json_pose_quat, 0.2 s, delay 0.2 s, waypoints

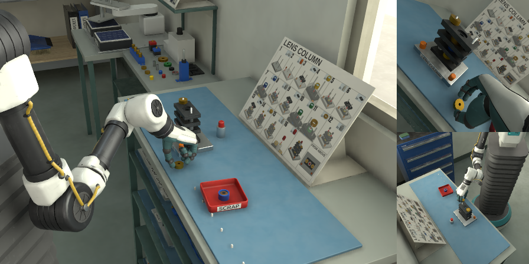R 425 -346 901, 0 0 -100, 82 -57 0, 27, tips 15 26 124, 24 68 125, 6 67 126, -9 40 66, -21 39 60. Base. Camera -526 -709 1593, 82 27 -51, 31 -95 1
{"arm": {"position": [0.425, -0.346, 0.901], "rotation": [0.002, 0.887, 0.461, 0.000], "gripper": 0.027, "thumb": [0.015, 0.026, 0.124], "index": [0.024, 0.068, 0.125], "middle": [0.006, 0.067, 0.126], "ring": [-0.009, 0.040, 0.066], "little": [-0.021, 0.039, 0.060]}, "base": [0.000, 0.000, 0.000]}

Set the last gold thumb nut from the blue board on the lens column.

{"arm": {"position": [0.425, -0.346, 0.895], "rotation": [0.001, 0.888, 0.460, 0.000], "gripper": 0.022, "index": [0.024, 0.061, 0.125], "middle": [0.006, 0.065, 0.126], "ring": [-0.010, 0.040, 0.066]}, "base": [0.000, 0.000, 0.001]}
